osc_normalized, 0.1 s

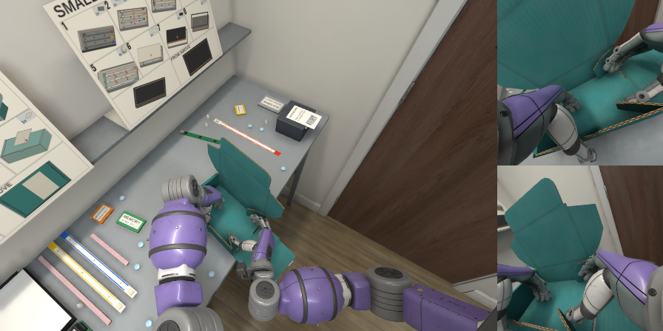R 554 90 889, 79 31 -53, 36 -93 0, 66, tips 15 7 125, 21 89 126, 4 87 125, -12 92 121. L 636 171 880, -14 25 -96, -51 81 29, 80, tips 15 1 124, 21 -95 125, 4 -95 125, -12 -95 121. Base. Camera 305 187 1620, 51 -23 -83, -40 -92 0

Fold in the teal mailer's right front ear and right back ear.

[0.000, 0.000, 0.000, 0.000, 0.000, 0.000, -0.49, 0.000, 0.000, 0.000, 0.000, 0.000, 0.000, 0.000, 0.000, 0.000, 0.000, 0.000, 0.000, 0.000, 0.000, 0.000, 0.000, 0.000, 0.000, -0.66, 0.000, 0.000, 0.000, 0.006, 0.006, 0.001, 0.000, 0.000, 0.000, 0.000, 0.000, 0.000, 0.000, 0.000, 0.000]
